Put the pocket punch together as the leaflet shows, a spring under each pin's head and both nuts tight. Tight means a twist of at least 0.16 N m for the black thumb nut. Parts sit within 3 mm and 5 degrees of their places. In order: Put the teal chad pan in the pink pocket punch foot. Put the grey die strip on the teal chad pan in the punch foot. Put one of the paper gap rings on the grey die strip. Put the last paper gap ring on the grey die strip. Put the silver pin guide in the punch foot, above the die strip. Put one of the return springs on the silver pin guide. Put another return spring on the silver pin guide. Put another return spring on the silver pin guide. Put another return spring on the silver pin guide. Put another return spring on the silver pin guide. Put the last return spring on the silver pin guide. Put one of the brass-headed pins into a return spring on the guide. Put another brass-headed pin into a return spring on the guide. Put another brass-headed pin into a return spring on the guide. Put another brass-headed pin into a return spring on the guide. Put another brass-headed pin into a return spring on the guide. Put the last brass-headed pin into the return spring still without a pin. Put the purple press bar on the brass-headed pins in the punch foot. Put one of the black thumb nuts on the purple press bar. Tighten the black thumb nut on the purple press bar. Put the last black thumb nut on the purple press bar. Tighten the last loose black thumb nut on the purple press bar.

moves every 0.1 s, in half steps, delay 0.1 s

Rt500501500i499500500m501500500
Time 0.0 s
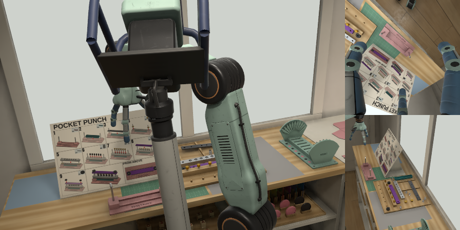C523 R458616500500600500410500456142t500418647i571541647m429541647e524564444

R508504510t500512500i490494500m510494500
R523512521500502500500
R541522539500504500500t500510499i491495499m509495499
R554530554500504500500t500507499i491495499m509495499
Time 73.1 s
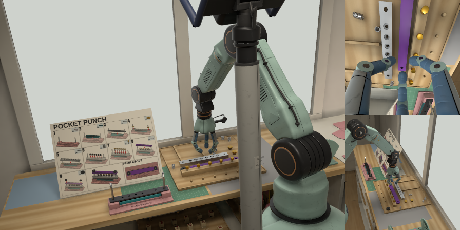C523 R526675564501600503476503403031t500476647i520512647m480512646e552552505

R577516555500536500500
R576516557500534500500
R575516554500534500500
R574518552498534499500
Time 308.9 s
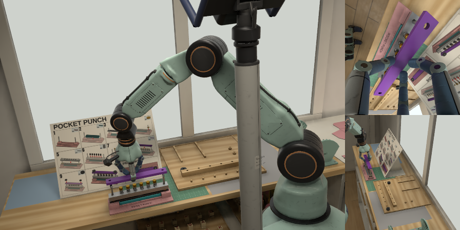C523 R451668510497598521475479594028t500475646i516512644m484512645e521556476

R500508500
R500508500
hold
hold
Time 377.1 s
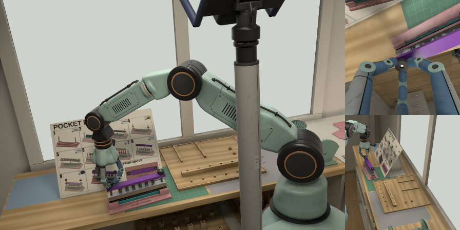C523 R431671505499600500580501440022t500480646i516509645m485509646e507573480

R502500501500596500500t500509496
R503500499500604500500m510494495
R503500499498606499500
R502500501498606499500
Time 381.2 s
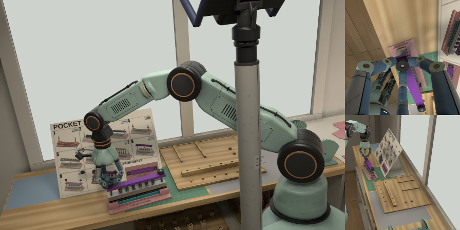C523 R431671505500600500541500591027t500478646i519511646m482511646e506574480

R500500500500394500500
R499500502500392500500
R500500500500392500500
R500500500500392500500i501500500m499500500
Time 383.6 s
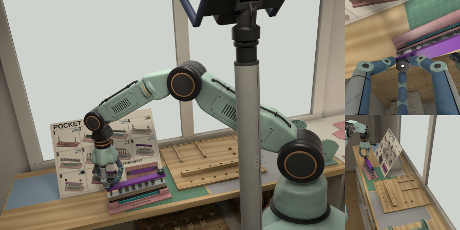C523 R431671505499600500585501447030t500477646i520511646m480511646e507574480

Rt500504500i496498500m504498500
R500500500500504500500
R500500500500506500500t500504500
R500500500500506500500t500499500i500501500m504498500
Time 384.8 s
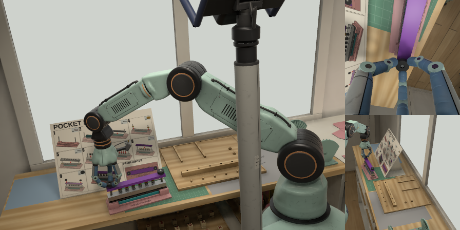C523 R431671505500600500491500400022t500481646i517509646m484510646e507574480

R500500500498606499500t500507497
R500500500498608499500
R500500500500608500500
R500500500500610500500
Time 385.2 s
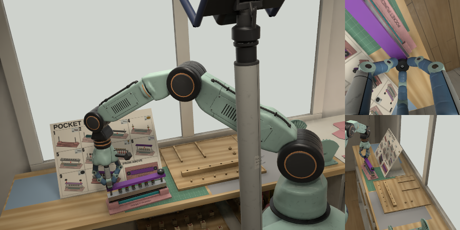C523 R431671505500600500421500438022t500481646i517509646m484510646e507574480

R500500500500608500500
R500500500498608499500
R500500500497606501500
R500500500500606500500
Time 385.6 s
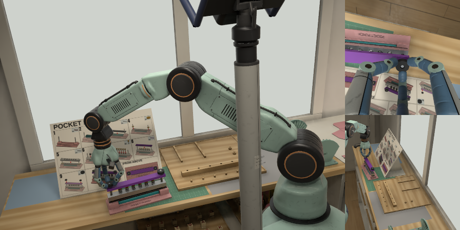C523 R431672505500600499401500516022t500481646i517509646m484510646e506574480

R500500500500606500500
R500500500500606500500
R500500500500606500500
R500500500500608500500
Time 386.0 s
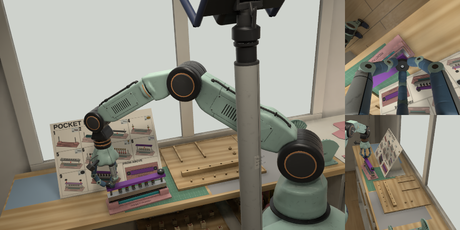C523 R431672505500600500444500583022t500481646i517509646m484510646e507574480

R500500500499608502500
R500500500499608502500
R500500500498606499500
R500500500498608499500
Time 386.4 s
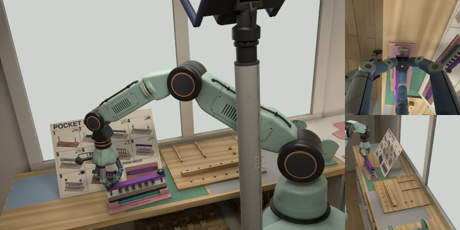C523 R431672505499600500522500598022t500481646i517509646m484510646e507574480

R500500500500608500500
R500500500500606500500
R500500500500608500500
R500500500500608500500
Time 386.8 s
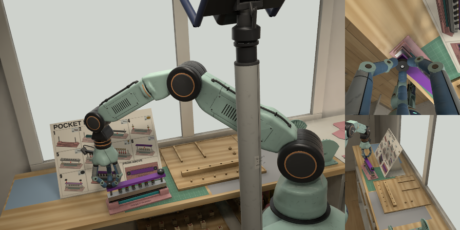C523 R431672505499600500587501550022t500481646i517509646m484510646e507574480

R500500500500600500500i489497495m509493495
R500500500500560500500
R500500500500520500500
Rt500506497i491497496m508494496
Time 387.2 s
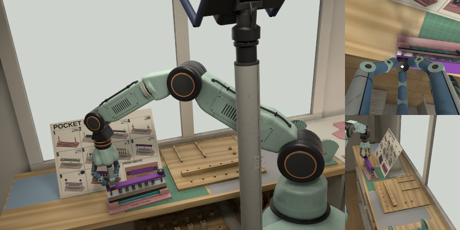C523 R431672505499600500600501495022t500481646i516510646m484509646e507574480

Rt500505498i493497497m506495497
Rt500504499i495498498m505496498
R500500500500498500500t500501499i498499499m502499499
R500500500500488500500t500499500i501501500m499500500
R500500500500452500500t500498500i502501500m498501500
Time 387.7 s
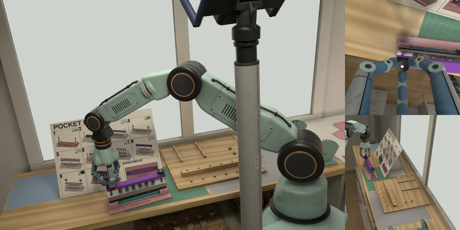C523 R431672505499600500600501496024t500480646i517510646m483510646e507574480

R500500500500414500500
R500500500503396499500
R500500500503392499500
R500500500500392500500
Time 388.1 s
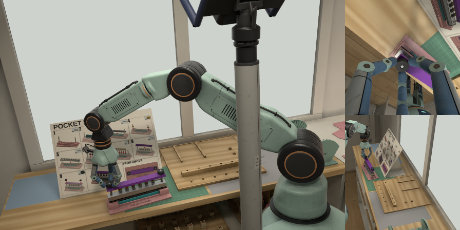C523 R431672505499600501582500557027t500479646i519511646m481511646e507574480

R500500500500394500500t500499500m499501500
R500500500500392500500
R501500498500392500500
R500500500500394500500t500499500i501500500
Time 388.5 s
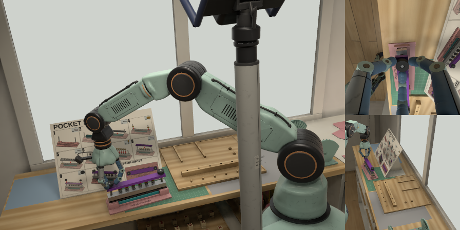C523 R431672505499600500514500599028t500478646i519511646m480511646e507574480

R500500500503394499500
R500500500503392499500
R500500500500394500500
R500500500500392500500
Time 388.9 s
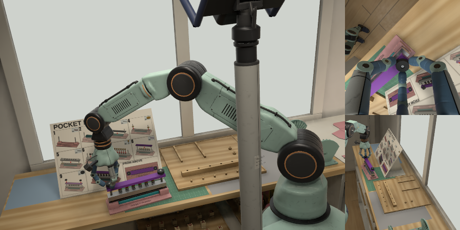C523 R431672505499600501437499578030t500477646i520511646m480511646e507573479

R500500500500392500500
R500500500501394498500
R500500500503392499500
R500500500502392501500
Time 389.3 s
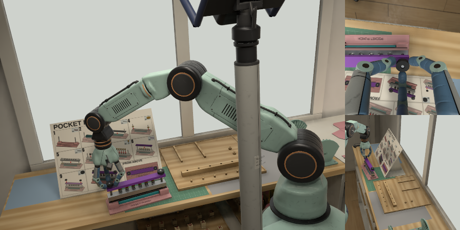C523 R431672505499600500400499507030t500477646i520511646m480511646e507573480

R500500500500394500500
R500500500501394498500
R500500500503394499500
R500500500500394500500
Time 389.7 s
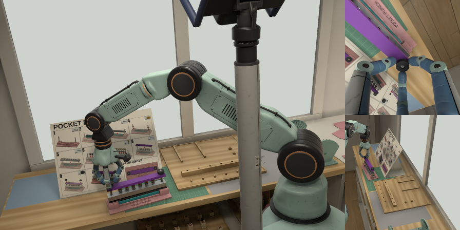C523 R431672505499600500427500432030t500477646i520511646m480511646e507573480

R500500500500390500500
R500500500502392501500
R500500500502392501500
R500500500501394498500
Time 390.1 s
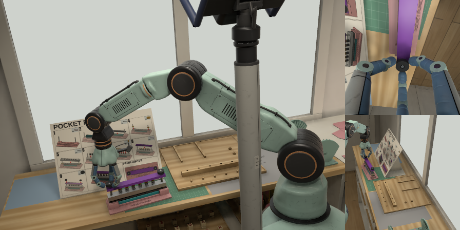C523 R431672505499600500500500400030t500477646i520511646m480511646e507573480

R500500500501392498500
R500500500502394501500
R500500500502400501500
R500500500500436500500
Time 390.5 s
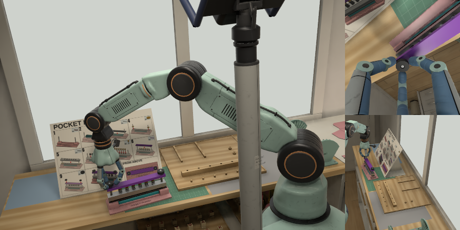C523 R431672505499600500573501431030t500477646i520511646m480511646e507574480

hold
hold
hold
Rt500504500i497498500m504498500
R500500500500504500500
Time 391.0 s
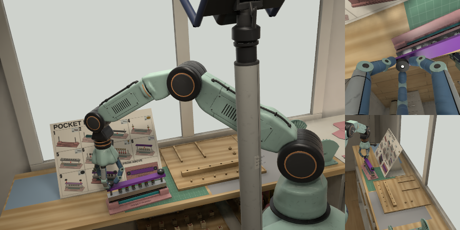C523 R431672505499600500584501446030t500477646i520511646m480511646e507574480

R500500500500506500500t500504500i496498500m504498500
R500500500500506500500t500499500i496498500m502499500
R500500500500528500500t500502499i497498498m504498498
R500500500500568500500t500506497i493496496m508495496
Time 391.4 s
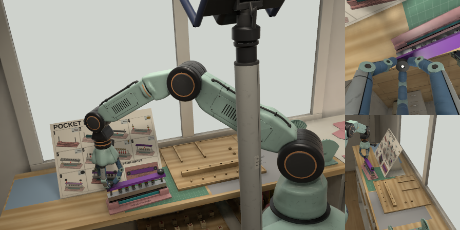C523 R431672505499600500580501441024t500479647i517510647m483510647e507574480

R500500500500598500500
R500500500498608499500t500506498i492498497m507494496
R500500500498608499500t500506498i491498497m508493496
R500500500500606500500t500507498i490498496m509492495
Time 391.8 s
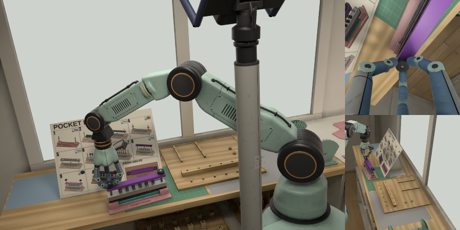C523 R431672505499600500520500402022t500481646i517508646m484510646e507574480

R498500499500606500500t500507497i489497495
R498500499498608499500
R500500500498608499500m509492495
R500500500498608499500
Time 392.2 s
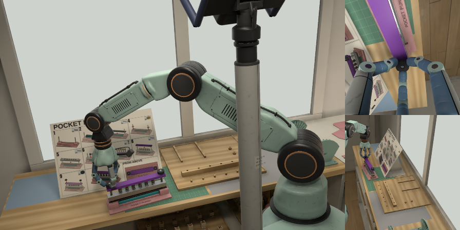C523 R431672505499600500443500418022t500481646i517508646m484510646e507574480

R500500500498606499500
R499500502500608500500
R499500502500608500500
R500498500498608499500i489498495m509491494
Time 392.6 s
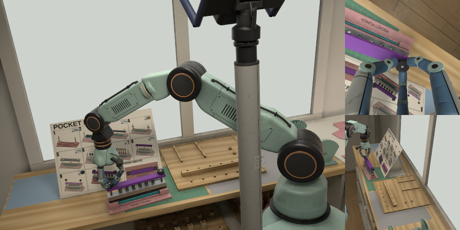C523 R431672505499600500401499485022t500481646i517508646m484510646e507574480

R500500500498608499500
R499500502500608500500
R500498500500606500500
R500500500499608502500
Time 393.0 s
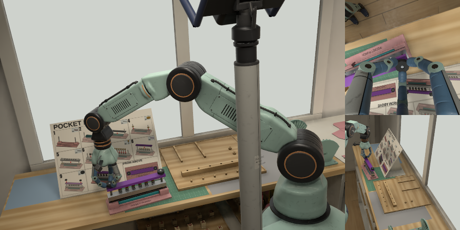C523 R431672505500600500422500562022t500481646i516509646m483509646e506574480

R502500501499608502500
R502498501498608499500
R502500501498606499500
R502500501500606500500
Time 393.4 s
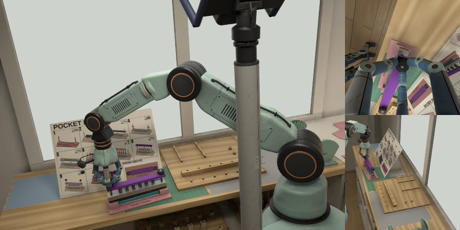C523 R431672505499600499492501600022t500481646i516509645m483509646e507574480

R500498500500608500500
R500500500498606499500
R501500498498608499500
R501498498500608500500
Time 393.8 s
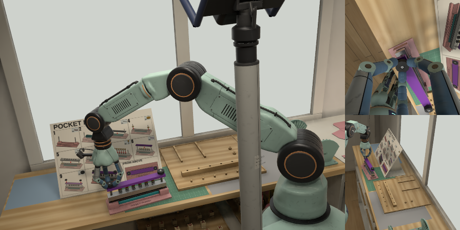C523 R431672505499600499567501574022t500481646i516509645m483509646e507574480

R501498498500606500500
R501500498500606500500
R501500498500584500500
R501498498500540500500
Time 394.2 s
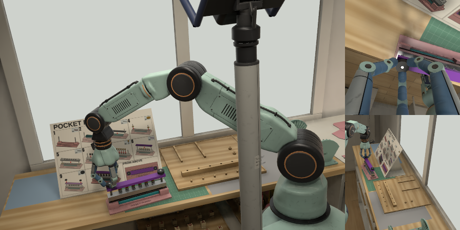C523 R431672505499600500600501504022t500481646i516509645m483509646e507574480

hold
Ri490498496m510492495
hold
R499498497500498500500t500504499i495499499m505496498
R499498497500496500500t500501500i500499500m500499500
R499498497500470500500t500498500i502501500m498501500
